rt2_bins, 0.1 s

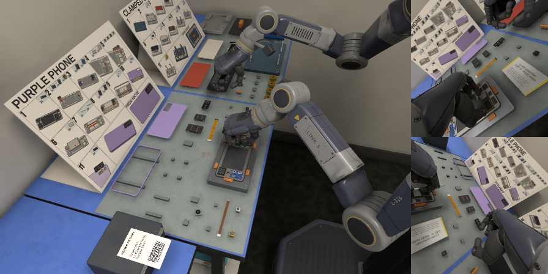R 531 -228 68, 0 0 -100, 84 55 0, 9, tips 17 30 107, 18 65 108, 7 43 74, -10 40 66, -21 39 60. L 449 -44 24, 0 1 -100, -100 9 0, 2, tips 17 -33 107, 19 -57 108, 7 -45 65, -10 -42 58, -22 -41 52. Base. Camera 346 537 636, 23 -67 -71, -95 -30 -3

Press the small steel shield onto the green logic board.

0 128 128 128 128 128 128 230 128 128 128 128 128 128 128 128 128 128 128 128 128 128 128 128 128 128 128 128 128 255 128 128 128 128 128 128 128 128 128 128 128 128 128 128 128 128 128 128
